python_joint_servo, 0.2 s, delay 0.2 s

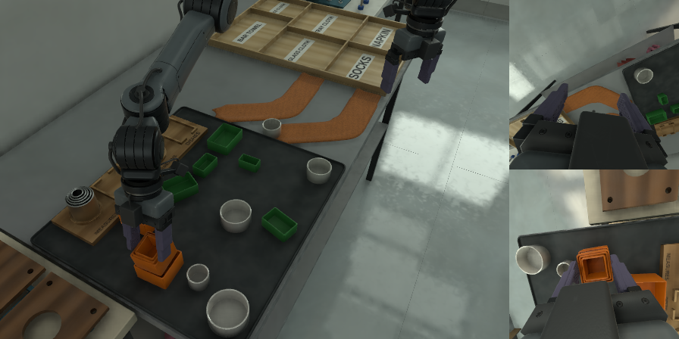R joints 26 29 33 43 -20 -62 27, 508 -675 96, 24 -15 -96, -74 -67 -8, 60. L joints 13 -6 -43 101 11 -115 33, 390 -39 231, 0 0 -100, 0 -100 0, 94. Torso joints 595. Base. Camera 992 -665 744, -65 28 -71, 39 92 0
right.servo_j([0.459, 0.500, 0.576, 0.743, -0.357, -1.090, 0.467])
right.gripper.move(0.060)
left.servo_j([0.228, -0.104, -0.748, 1.764, 0.189, -2.009, 0.578])
left.gripper.move(0.094)
torso.move(0.595)
base.move(0.000, 0.000, 0.000)

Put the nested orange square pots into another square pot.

right.servo_j([0.386, 0.475, 0.468, 0.835, -0.267, -1.042, 0.498])
right.gripper.move(0.052)
